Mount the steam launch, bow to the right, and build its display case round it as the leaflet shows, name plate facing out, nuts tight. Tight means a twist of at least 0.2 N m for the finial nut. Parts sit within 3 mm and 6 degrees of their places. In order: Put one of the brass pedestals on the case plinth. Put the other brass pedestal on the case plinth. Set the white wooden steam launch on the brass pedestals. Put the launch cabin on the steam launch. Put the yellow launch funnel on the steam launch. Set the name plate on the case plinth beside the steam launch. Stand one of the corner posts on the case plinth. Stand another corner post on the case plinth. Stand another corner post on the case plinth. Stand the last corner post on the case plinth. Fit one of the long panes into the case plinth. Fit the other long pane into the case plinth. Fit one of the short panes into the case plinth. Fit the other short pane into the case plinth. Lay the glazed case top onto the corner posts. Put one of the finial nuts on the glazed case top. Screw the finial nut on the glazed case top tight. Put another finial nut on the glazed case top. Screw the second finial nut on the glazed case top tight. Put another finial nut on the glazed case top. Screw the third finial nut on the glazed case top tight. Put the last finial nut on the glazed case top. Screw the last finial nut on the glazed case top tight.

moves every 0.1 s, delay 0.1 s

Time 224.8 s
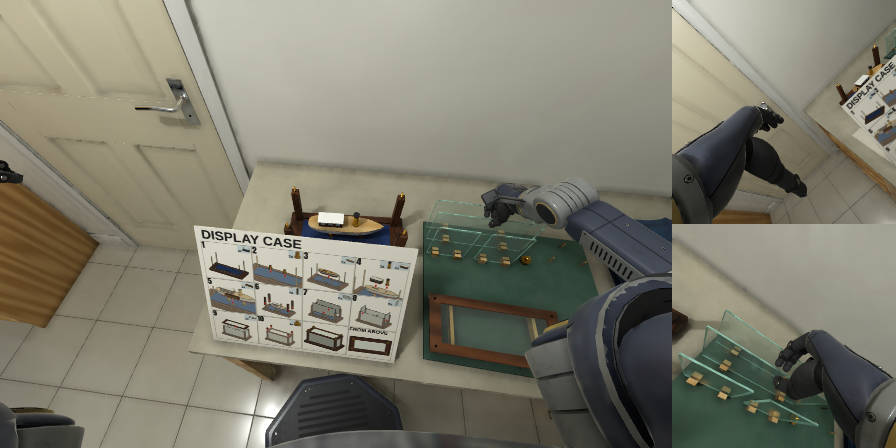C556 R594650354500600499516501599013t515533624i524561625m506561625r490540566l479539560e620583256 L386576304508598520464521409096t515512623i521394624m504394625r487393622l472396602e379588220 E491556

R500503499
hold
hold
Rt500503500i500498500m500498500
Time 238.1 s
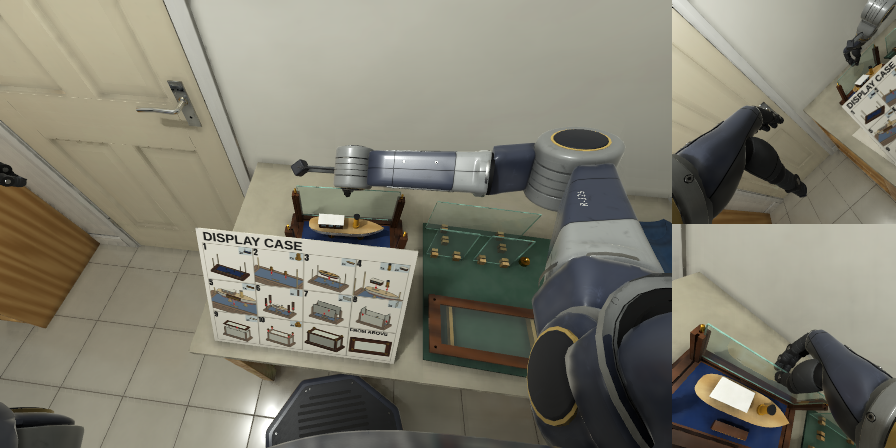C556 R506643369502600504509496600000t515541625i523554625m507555626r490543557l478541552e578575320 L386578303508598520464521409096t515512623i521394624m504394625r487393622l472396602e380589219 E491556

R500510499e496506500
R501505499
R501502499
hold
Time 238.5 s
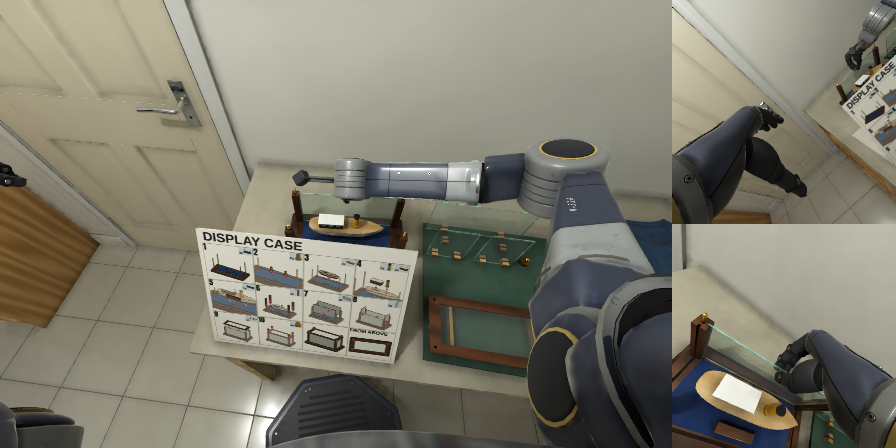C556 R506649369502600504509496600000t515541625i523554625m507555626r490543557l478541552e577577320 L386578303508598520464521409096t515512623i521394624m504394625r487393622l472396602e380589220 E491556

hold
Rt501508497i499496498m499495497r500501499
Rt500503499i500499499m500498499r500500499
R501500499t500499500i500501500m500501500r500499500
Rt500498500i500502500m500503500
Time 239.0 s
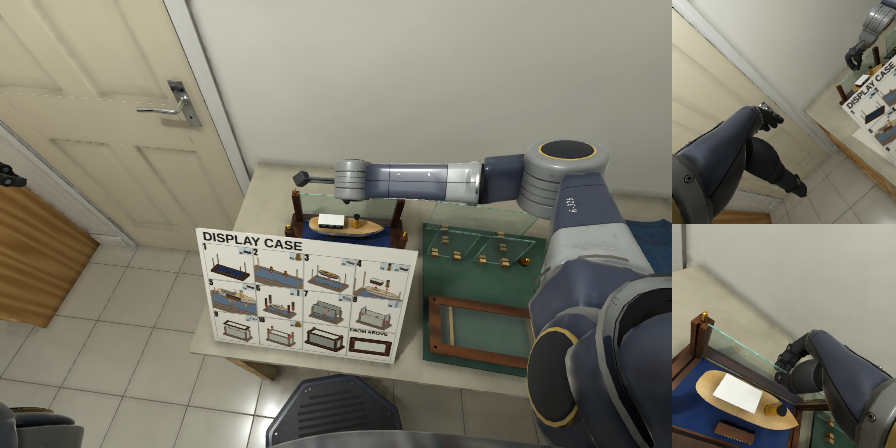C556 R506650369502600504509496600000t515540625i524555625m507555625r490543556l478541551e577578320 L386578303508598520464521409096t515512623i521394624m504394625r487393622l472396602e380589220 E491556

Rt500497500i500504500m500504500
Rt500496500i500505500m500504500r500501500
Rt500494500m500504500r500499502l500499501
Rt500496500r500499506l501498505
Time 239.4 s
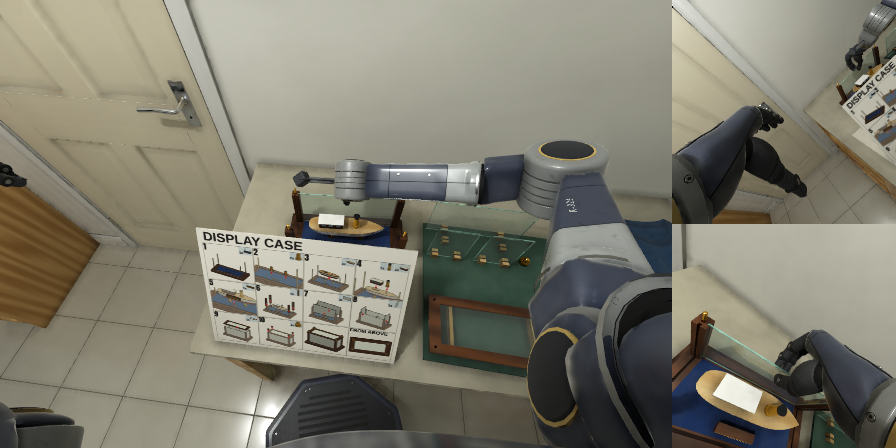C556 R506650369502600504509496600007t515537625i523559625m507559625r490542557l478541551e577578320 L386578303508598520464521409096t515512623i521394624m504394625r487393622l472396602e380589220 E491556

Rr500499504
hold
R501498499r500500502l500500502
R501496499
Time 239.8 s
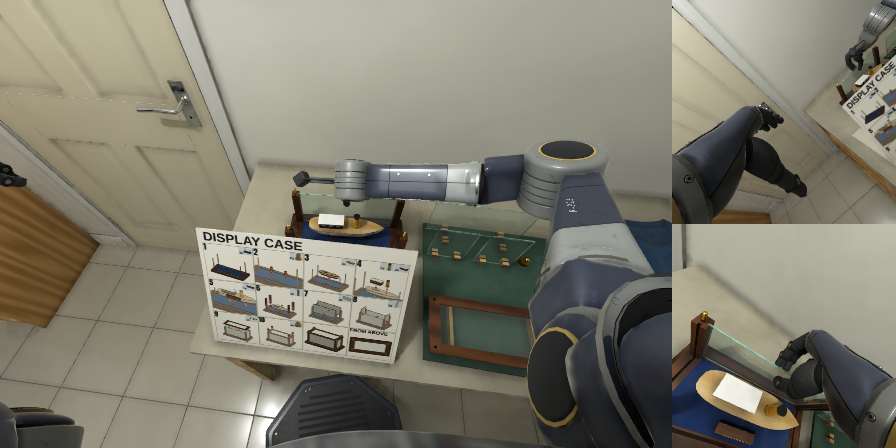C556 R506650369502600504509496600013t515533625i523561625m507561625r490541561l479539556e577578320 L386578303508598520464521409096t515512623i521394624m504394625r487393622l472396602e380589220 E491556

R502493499r500500502l500500502
R506486498r500500502
R513479498r500500502l500500502
R525475497499501500500e523484493
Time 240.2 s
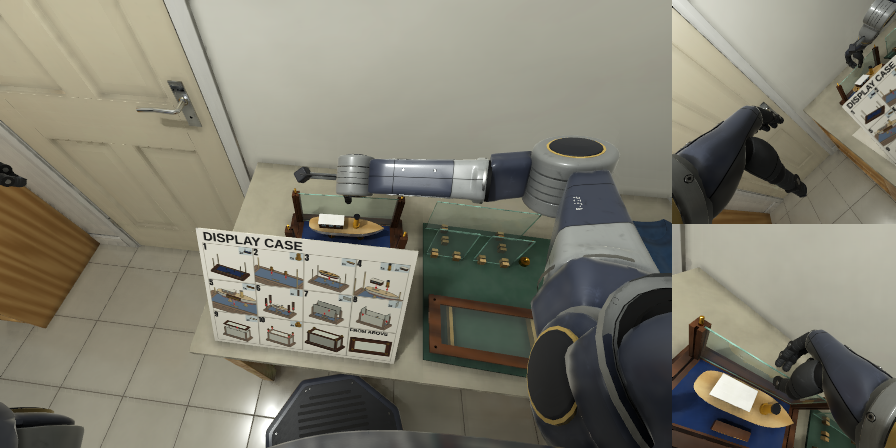C556 R507646369502600504509496600013t515533625i523561625m507561625r490541564l478539558e578576320 L386578303508598520464521409096t515512623i521394624m504394625r487393622l472396602e380589220 E491556

R537474496t500497500i500503500m500503500r500499501e533480487
R549477496499500501500r500499501l501500500e541482478
R556481495498500501500e544482471
R559487495498501500500e543484466
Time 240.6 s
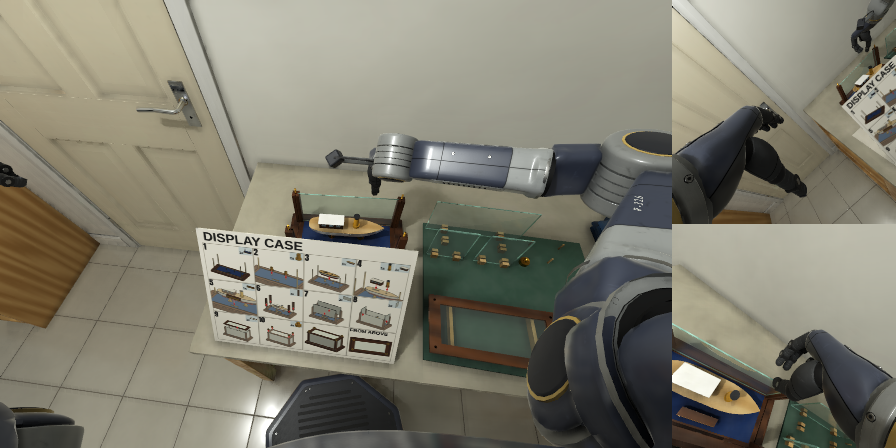C556 R525635367501600503510497600018t515530625i523563625m507564625r490540566l479539559e593569313 L386578303508598520464521409096t515512623i521394624m504394625r487393622l472396602e380589220 E491556

R560492495498501500500e538488463
R560499496498501500500e533491462
R560504497498502501500e528492462
R560508498499502501500e524496462
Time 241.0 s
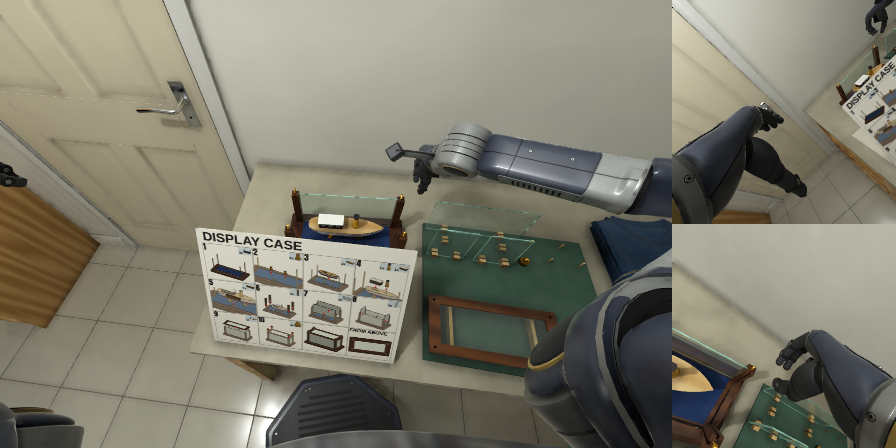C556 R552633366501600499511500599019t515530625i523564625m507564625r490540566l479539559e610563297 L386578304508598520464521409096t515512623i521394624m504394625r487393622l472396602e380589220 E491556

R560512498e519500464
R559515496501501500500e515502466
R557517495501502500500e511502471
R551518495e508504476
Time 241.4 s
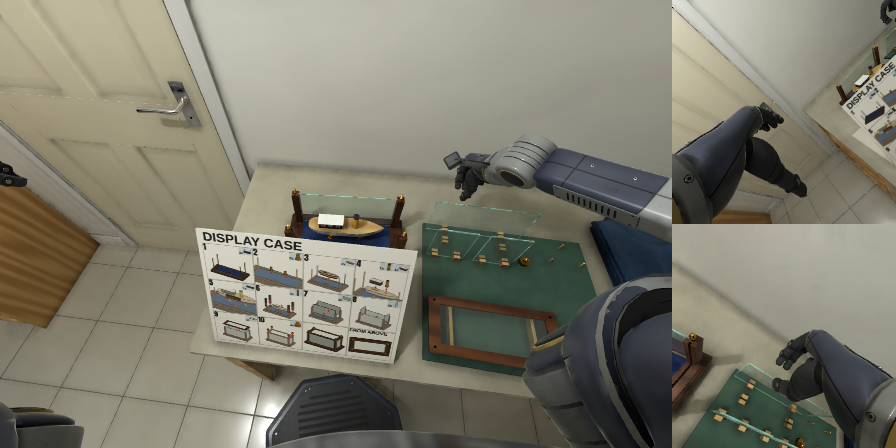C556 R578639365500600500513500599019t515530625i523564625m507564625r490540566l479539559e619562280 L386578304508598520464521409096t515512623i521394624m504394625r487393622l472396602e379589220 E491556

R544516496501501500500e505502483
R531512497
R519507498
R509503498
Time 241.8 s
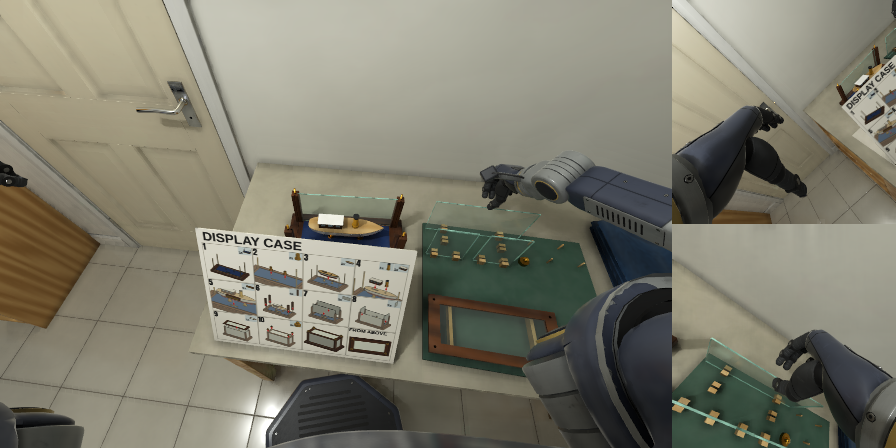C556 R595645364500600500515500599019t515530625i523564625m507564625r490540566l479539559e622563272 L386578304508598520464521409096t515512623i521394624m504394625r487393622l472396602e379589220 E491556

hold
hold
R499500499
hold
R499503499
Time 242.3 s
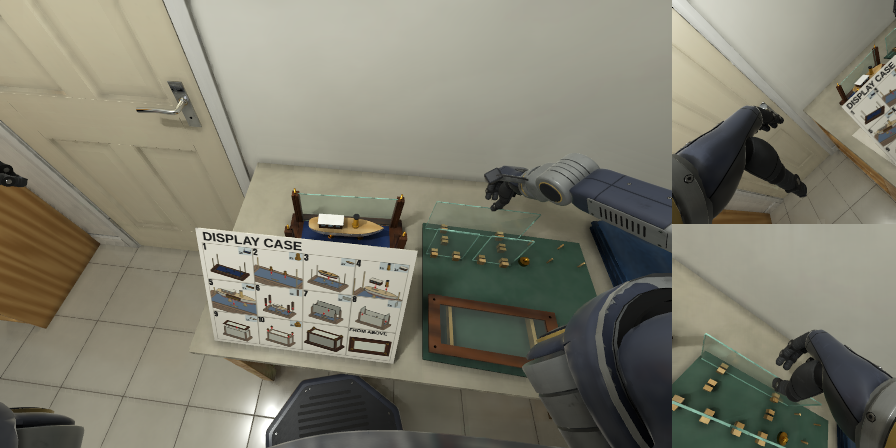C556 R596646364500600500515500599019t515530625i523564625m507564625r490540566l479539559e622563271 L386578304508598520464521409096t515512623i521394624m504394625r487393622l472396602e379589220 E491556

R499506499
R499510499500501500500
R499513499
R499513498
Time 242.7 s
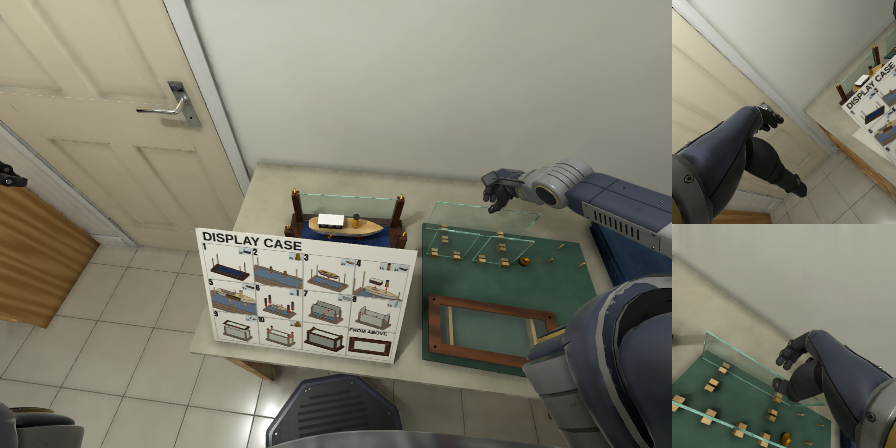C556 R596649364500600500515500599019t515530625i523564625m507564625r490540566l479539559e622566272 L386578304508598520464521409096t515512623i521394624m504394625r487393622l472396602e379589220 E491556

R499510499
R500507499
R500504499
hold
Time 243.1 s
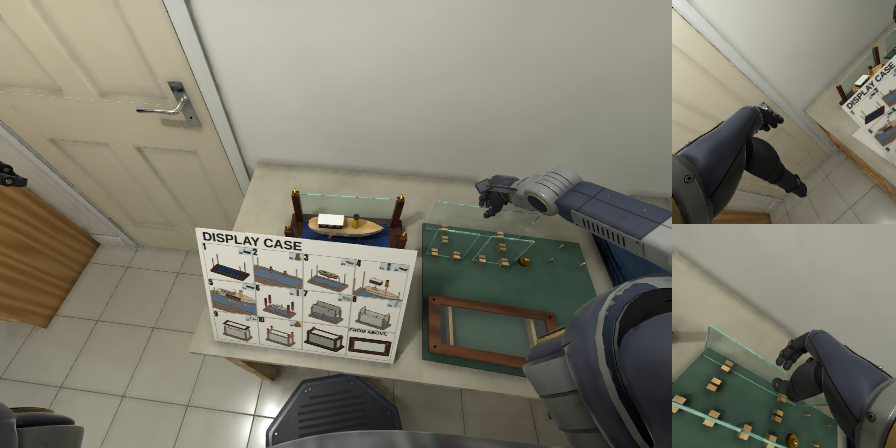C556 R595653364500600500516500599019t515530625i523564625m507564625r490540566l479539559e621570272 L386578304508598520464521409096t515512623i521394624m504394625r487393622l472396602e379589220 E491556

hold
Rt500506500i500497500m500496500
Rt500507500i500496500m500495500
Rt500506500i500496500m500495500
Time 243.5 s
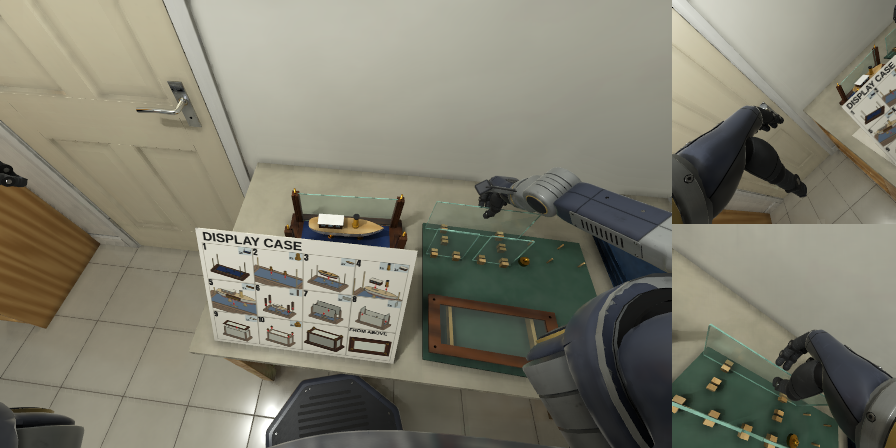C556 R595654364500600500516500599014t515533625i524562625m507562625r490540566l479539559e621570272 L386578304508598520464521409096t515512623i521394624m504394625r487393622l472396602e379589220 E491556

Rt500506500i500496500m500495500
Rt500505500i500495500m500495500
Rt500506500i500495500m500494500
Ri500495500m500494500
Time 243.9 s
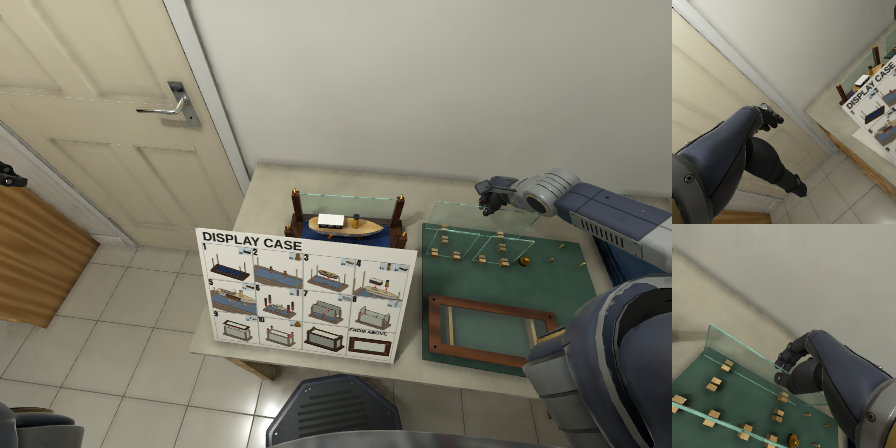C556 R595654364500600500516500599003t515539625i524557625m507556626r490540566l479539559e621570272 L386578304508598520464521409096t515512623i521394624m504394625r487393622l472396602e379589220 E491556

R501499499t500502499m499500499
R501498499t501507497i500499499m499497498
R500495499t501511496i499498498m499496497r500500497l500500497
R500491499
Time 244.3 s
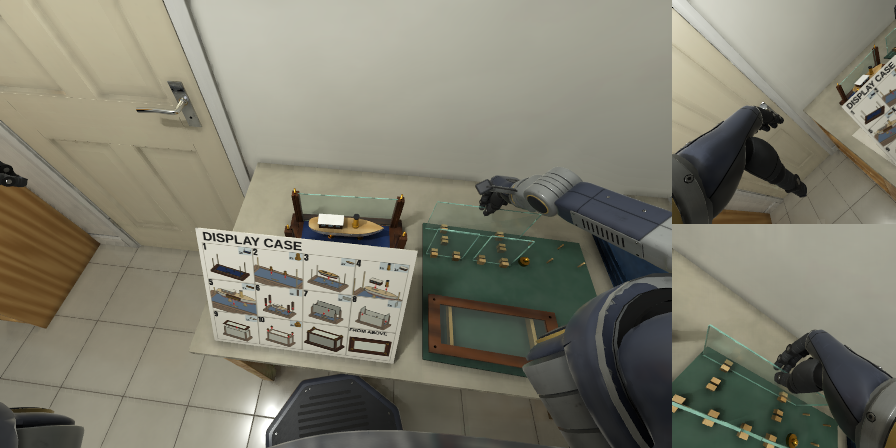C556 R596653364500600500516500599000t515540625i524555626m506555626r490540566l479539559e621570272 L386578304508598520464521409096t515512623i521394624m504394625r487393622l472396602e379589220 E491556

R500489499t501509497i499496499r500500497e501491501
R500487499r500500497l500500498e501488502
R499489499r500500497l501501498
R500492499
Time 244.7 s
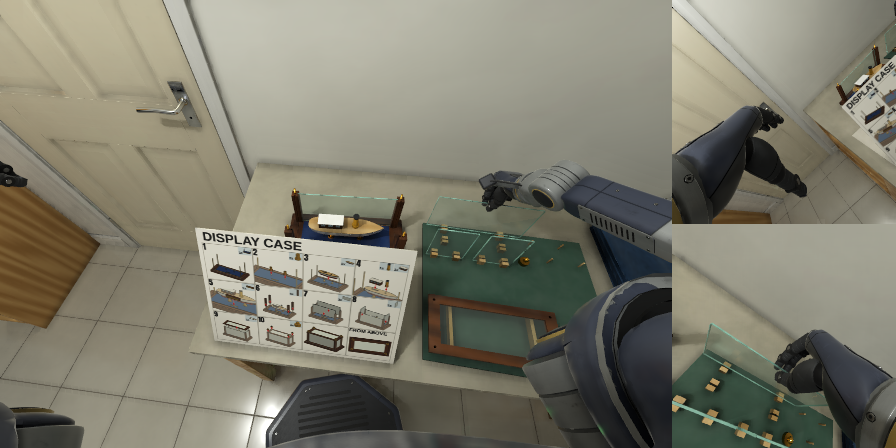C556 R596649364500600500516500599000t515541625i524555626m506555625r490540561l479539556e622566272 L386578304508598520464521409096t515512623i521394624m504394625r487393622l472396602e379589220 E491556

R500495499r500501498l500501498
hold
hold
Rt501508497r499501498l500501499
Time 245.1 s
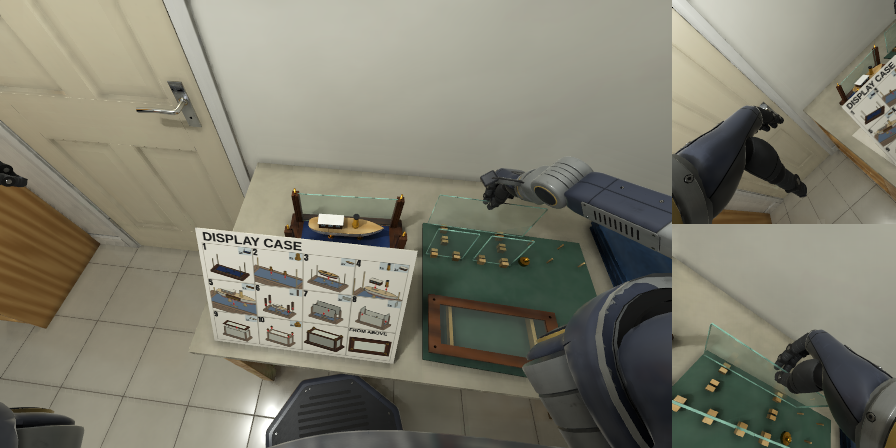C556 R596647364500600500516500599000t515541625i524555626m506555625r490541559l479541553e622565271 L386578304508598520464521409096t515512623i521394624m504394625r487393622l472396602e379589220 E491556

hold
hold
R499499499
hold
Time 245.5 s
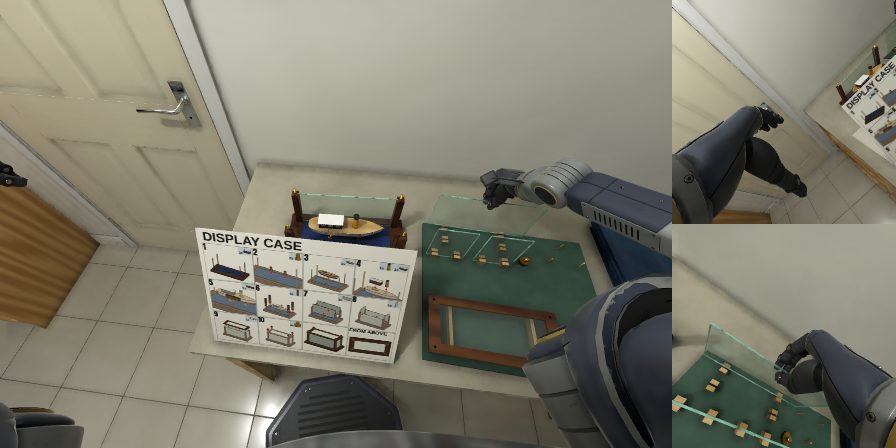C556 R595647364500600500516500599000t515541624i524555626m506555625r490541558l478542553e622565271 L386578304508598520464521409096t515512623i521394624m504394625r487393622l472396602e379589220 E491556

hold
hold
R499494499
R498486498
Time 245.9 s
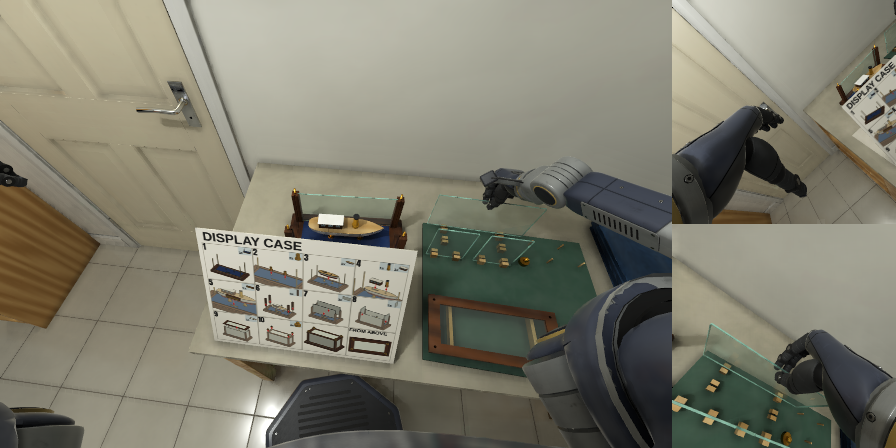C556 R595647364500600500516500599000t515541624i524555626m506555625r490541558l478542553e622565271 L386578304508598520464521409096t515512623i521394624m504394625r487393622l472396602e379589220 E491556

R495475495
R490466491500499500500e503478494
R483459486501499500500e501472493
R476456483501499500500
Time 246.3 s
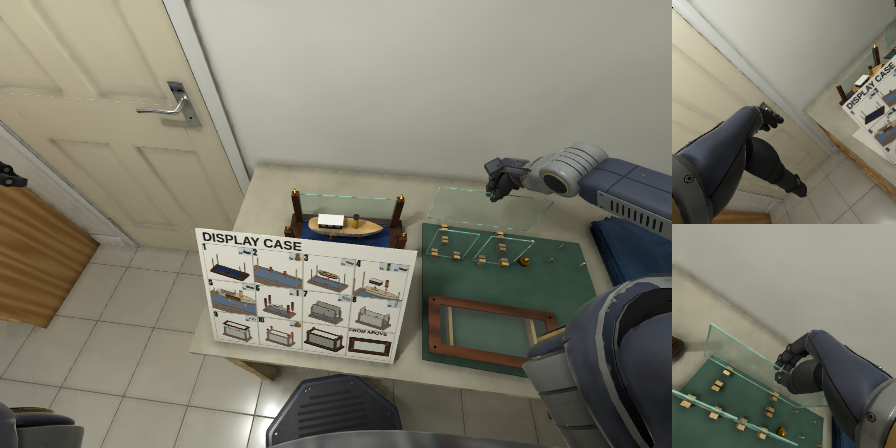C556 R592635361500600501515499599000t515541624i524555626m506555625r490541558l478542553e623559269 L386578304508598520464521409096t515512623i521394624m504394625r487393622l472396602e379589220 E491556

R470455482
R466457483500498500500e498474497
R461462485501498500500e495475505
R457467486t500508498i499496498m500496499r500501500e493479513
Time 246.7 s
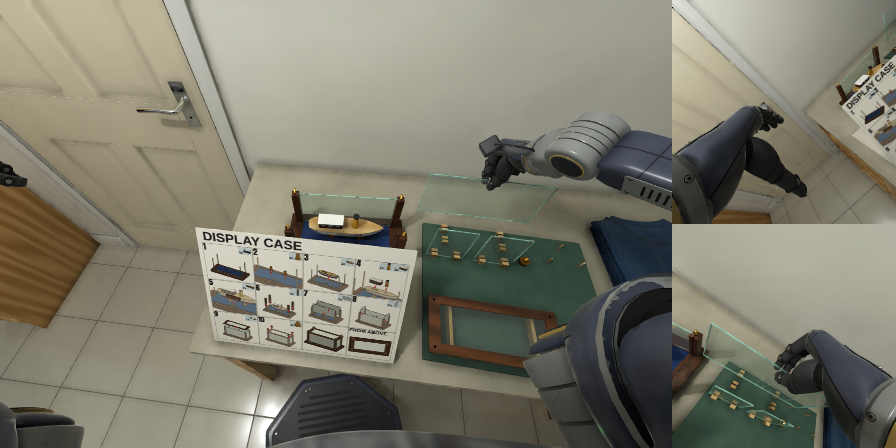C556 R580618355500600502513498599000t515541624i524555626m506555625r490541558l478542553e623547266 L386578304508598520464521409096t515512623i521394624m504394625r487393622l472396602e379589220 E491556

R452473488500499500500e493490523
R449478491e491502534
R447485493e487510544
R445490495500499500500e481515552
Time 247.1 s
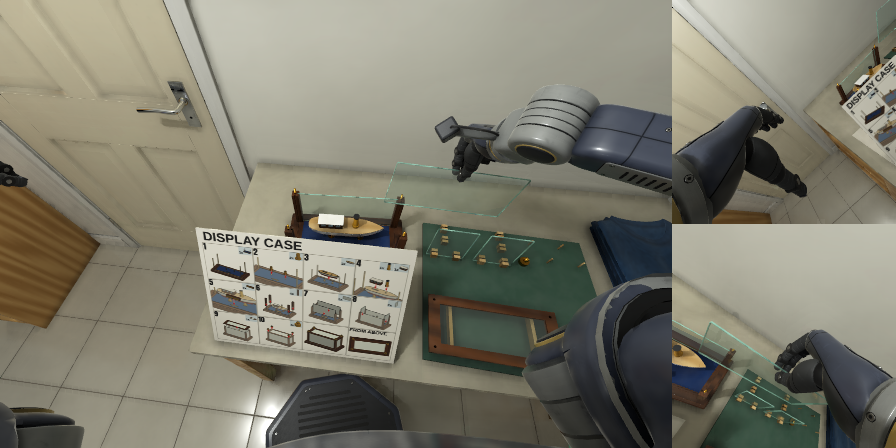C556 R556605349501600503512497599000t514540625i523554625m506555626r490542558l478542553e619542276 L386578304508598520464521409096t515512623i521394624m504394625r487393622l472396602e380589220 E491556

R444495496e473508555
R444499495e463499555
R444501495500499500500e459497551
R445504493500498500500e455500546
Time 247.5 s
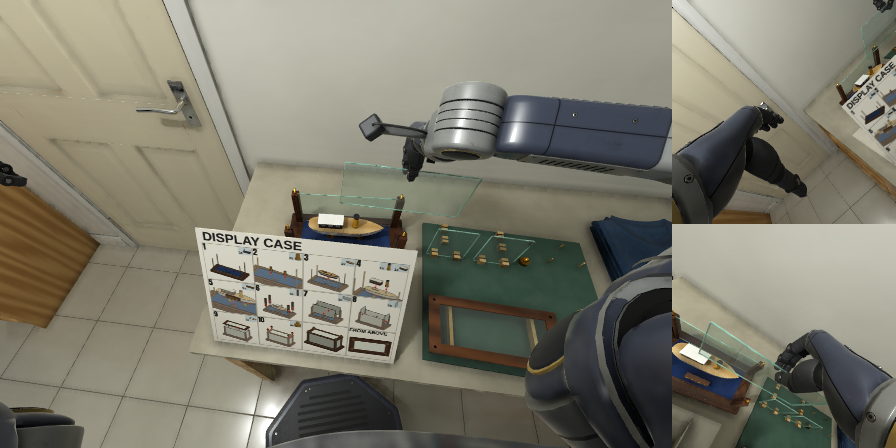C556 R531603347501600503511497599000t514540625i524555625m506555626r490542558l478542553e607545299 L386578304508598520464521409096t515512623i521394624m504394625r487393622l472396602e379589220 E491556

R448508490500497500500e452505540
R452510489501497501500e453508533
R463513490501498501500e463509524
R475515492501498501500e473509515
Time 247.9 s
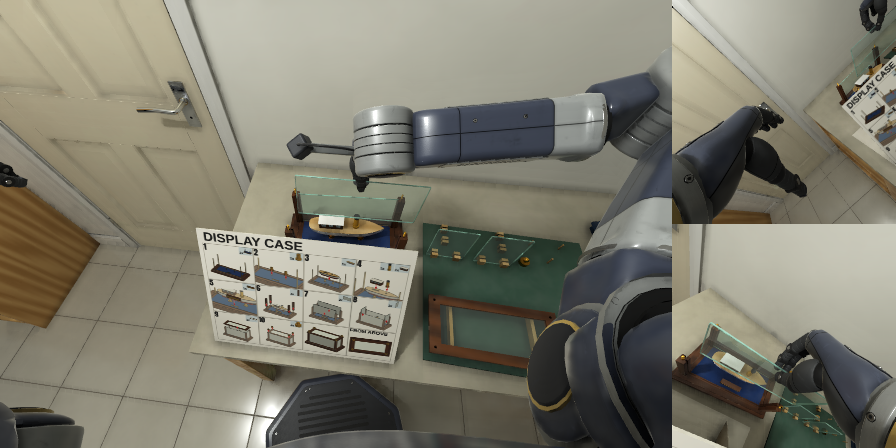C556 R509608344500600504507496600000t514540625i524555625m506555626r490542558l478542553e587547317 L386578303508598520464521409096t515512623i521394624m504394625r487393622l472396602e380590220 E491556

R488512495e485506507
R497508497
hold
R502500499
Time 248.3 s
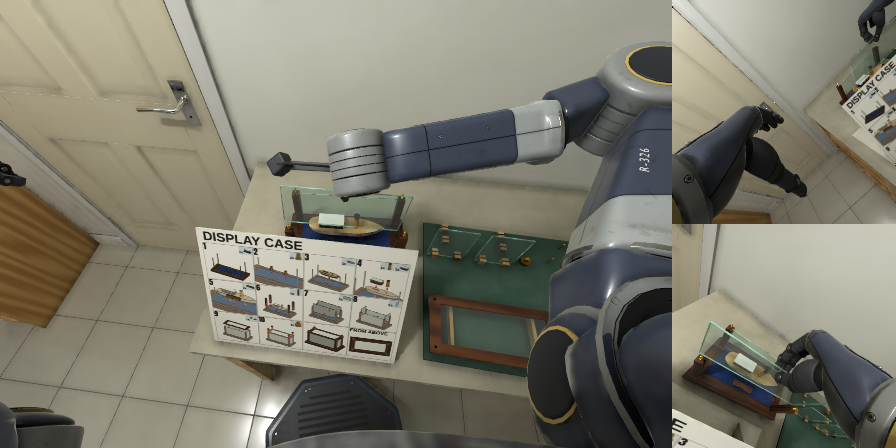C556 R503612342500600505506495600000t514540625i523554625m506555626r490542558l478542553e579549321 L386577303508598520464521409096t515512623i521394624m504394625r487393622l472396602e380589220 E491556

hold
hold
hold
hold
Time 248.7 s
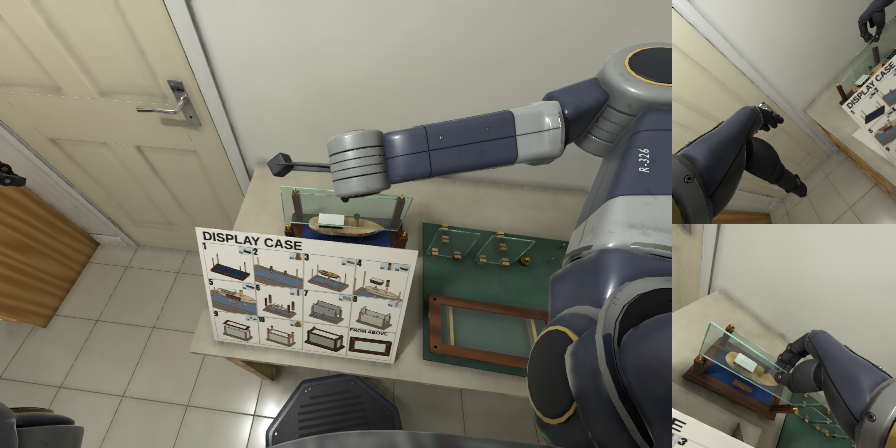C556 R503612342500600504506496600000t514540625i523554625m506555626r490542558l478542553e579549321 L386577304508598520464521409096t515512623i521394624m504394625r487393622l472396602e380589220 E491556

R502499499
R503499499
hold
hold
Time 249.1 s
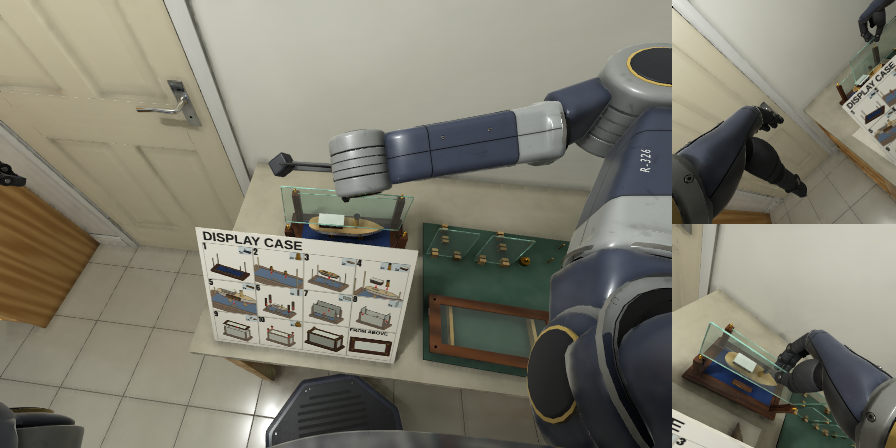C556 R504612342500600504506496600000t514540625i523554625m506555626r490542558l478542553e580549321 L386577304508598520464521409096t515512623i521394624m504394625r487393622l472396602e380589220 E491556

hold
R501500499500500499500
R501500499500499498500
R502501499500499497500t500507498i499497500m500496498l500499500
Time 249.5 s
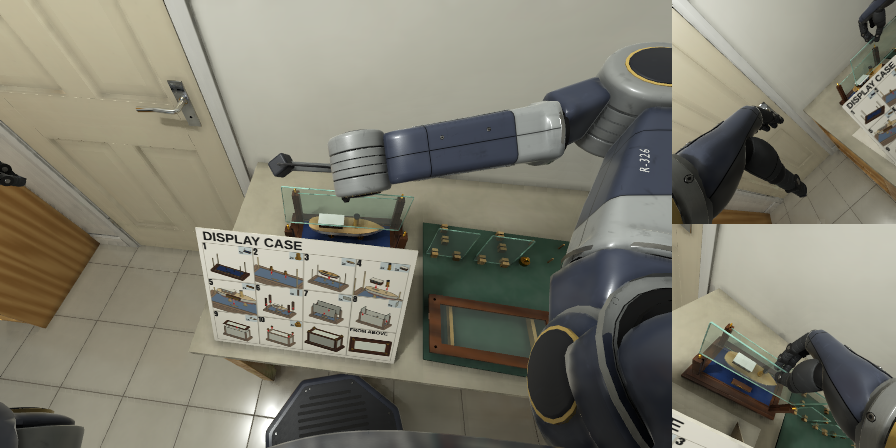C556 R504612342500600504506496600000t514540625i523554625m506555626r490542558l478542553e579549321 L386577304508598520464521409096t515512623i521394624m504394625r487393622l472396602e380589220 E491556

R503502499500499496500
R502502498500498495500i499497499
R502503498500498495500r500500501
R502506498500499497500
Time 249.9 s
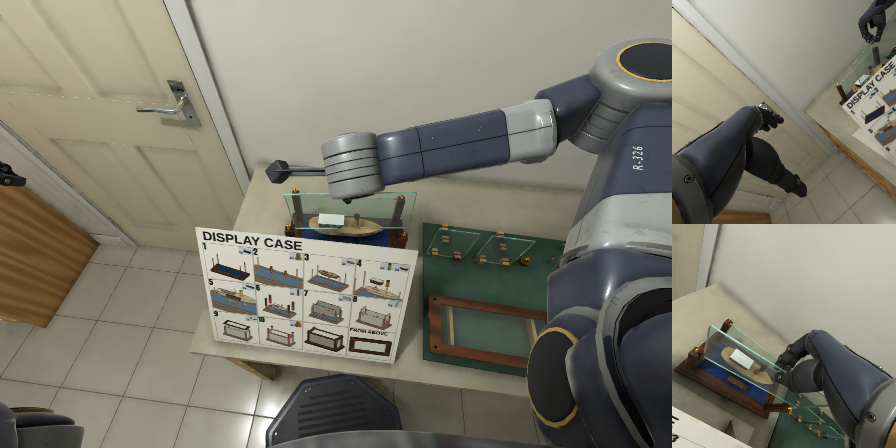C556 R505614342507600504503495600000t514540625i523555626m507554626r490542558l478541553e577548322 L386577304508598520464521409096t515512623i521394624m504394625r487393622l472396602e380589220 E491556

R501507499500499498500
R500507499500500498500
R500506499500500498500
R500504499
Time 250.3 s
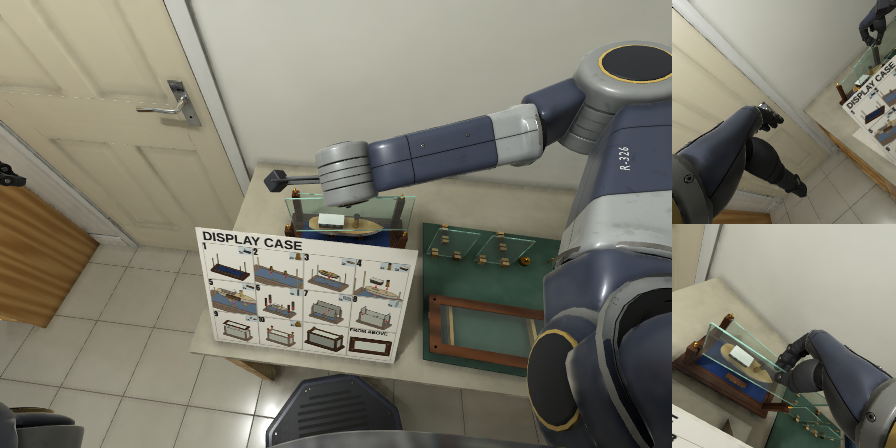C556 R505617342511599504502495600000t514540625i523555625m507554626r490542558l478541553e575550323 L386577304508598520464521409096t515512623i521394624m504394625r487393622l472396602e380589220 E491556

R500502499
R500501499500500500500
hold
hold
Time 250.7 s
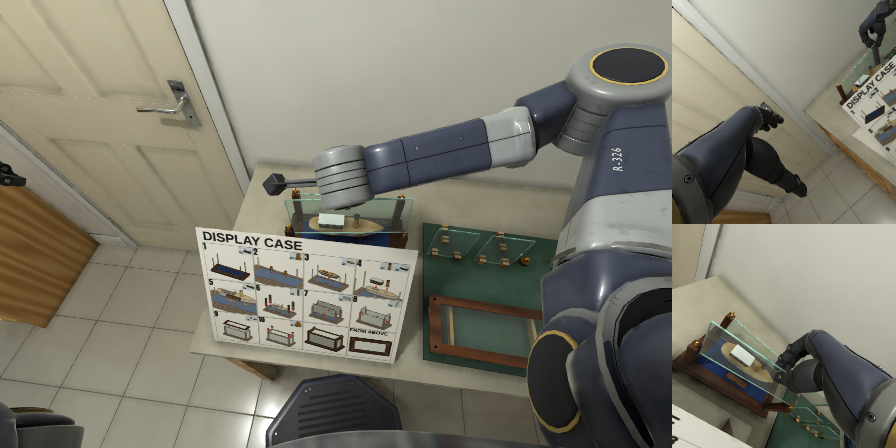C556 R504618342512599504502496600000t514540625i523555625m507554626r490542559l478541553e574550324 L386577303508598520464521409096t515512623i521394624m504394625r487393622l472396602e380589220 E491556

R500498500
R499498501
R499498501
R500499501
